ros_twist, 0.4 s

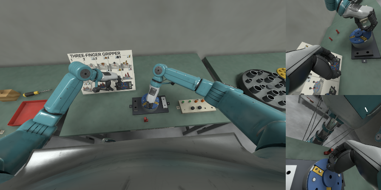R 363 -81 102, 0 0 -100, -83 55 0, 19, tips 15 30 124, 23 64 125, 7 63 125. L 466 139 171, 0 0 -100, -65 76 0, 30, tips 15 -24 124, 24 -70 125, 6 -69 125. Base. Camera 96 -5 650, 53 -4 -85, -8 -100 0

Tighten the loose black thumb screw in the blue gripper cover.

right_twist: {linear: {x: 0.001, y: -0.001, z: 0.002}, angular: {x: 0.01, y: 0.00, z: -0.46}}
right_gripper: {position: 0.000}
right_thumb: {thumb_x: 0.003, thumb_y: 0.032, thumb_z: -0.010}
right_index: {index_x: -0.001, index_y: -0.014, index_z: -0.004}
right_middle: {middle_x: -0.003, middle_y: -0.014, middle_z: -0.007}
left_twist: {linear: {x: 0.000, y: 0.000, z: 0.000}, angular: {x: 0.00, y: 0.00, z: 0.00}}
left_gripper: {position: 0.030}
left_thumb: {thumb_x: 0.000, thumb_y: 0.000, thumb_z: 0.000}
left_index: {index_x: 0.000, index_y: 0.000, index_z: 0.000}
left_middle: {middle_x: 0.000, middle_y: 0.000, middle_z: 0.000}
cmd_vel: {linear: {x: 0.000, y: 0.000}, angular: {z: 0.000}}
